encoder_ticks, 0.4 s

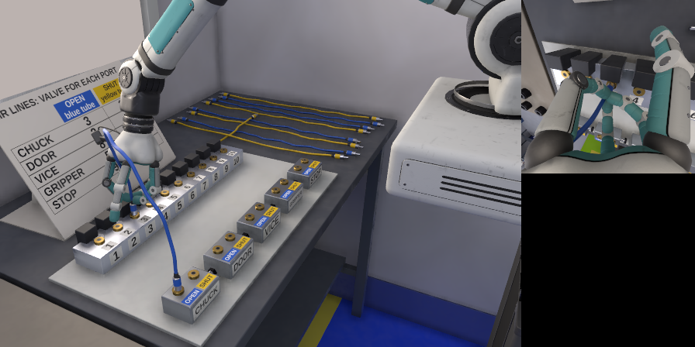R joints -8 59 79 26 42 128, 676 167 939, 0 30 -95, -76 -62 -20, 0, tips 0 -7 131, 89 -29 145, 3 3 130, -7 8 132, -89 -29 145. Torso joints 841. Base. Camera 56 757 1442, 42 -77 -47, -88 -47 -1
1952,2721,2947,2345,2526,3508,0,0,-7,131,89,-29,145,3,3,130,-7,8,132,-89,-29,145,841,0,0,2048

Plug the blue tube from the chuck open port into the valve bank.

1951,2716,2951,2339,2529,3513,0,0,8,118,89,-29,145,-4,-5,121,4,-5,120,-90,-29,145,840,0,0,2048
